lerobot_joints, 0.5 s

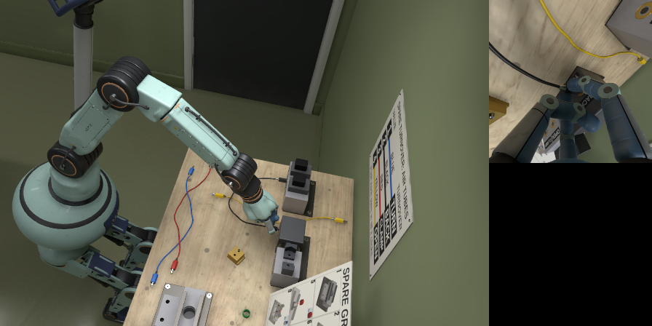R joints 14 15 100 15 28 -21, 564 -116 52, 46 -2 -89, 89 -5 46, 17, tips 0 28 101, 10 -2 143, -11 -2 143. Torso joints 177. Camera 454 -812 1137, 1 65 -76, 99 10 10
{"j1.pos": 13.6, "j2.pos": 15.1, "j3.pos": 99.7, "j4.pos": 14.8, "j5.pos": 28.4, "j6.pos": -21.3, "grip.pos": 12, "thumb_x.pos": 0.0, "thumb_y.pos": 27.8, "thumb_z.pos": 100.8, "index_x.pos": 10.4, "index_y.pos": -2.4, "index_z.pos": 142.5, "middle_x.pos": -11.1, "middle_y.pos": -2.5, "middle_z.pos": 142.6, "t1.pos": 177.0}

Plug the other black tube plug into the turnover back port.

{"j1.pos": 13.6, "j2.pos": 15.2, "j3.pos": 99.4, "j4.pos": 15.0, "j5.pos": 28.1, "j6.pos": -21.5, "grip.pos": 10, "thumb_x.pos": 0.0, "thumb_y.pos": 27.7, "thumb_z.pos": 100.8, "index_x.pos": -9.2, "index_y.pos": -0.2, "index_z.pos": 133.1, "middle_x.pos": 8.8, "middle_y.pos": 0.1, "middle_z.pos": 133.0, "t1.pos": 177.0}
